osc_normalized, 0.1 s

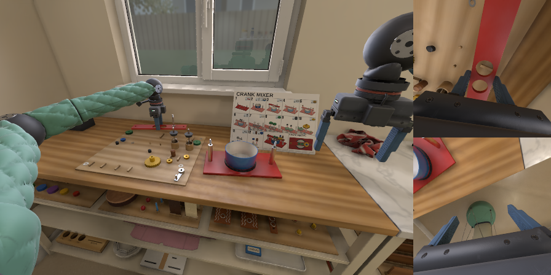R 556 -147 261, 0 0 -100, 0 -100 0, 110. L 822 589 88, 0 0 -100, 93 36 0, 50. Base. Camera 146 37 463, 82 33 -48, 37 -93 0

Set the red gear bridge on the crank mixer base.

[0.000, 0.000, 0.000, 0.000, 0.000, 0.000, -1.00, -0.016, -0.121, 0.073, -0.001, 0.000, -0.006, 0.28, 0.000, 0.000, 0.000]
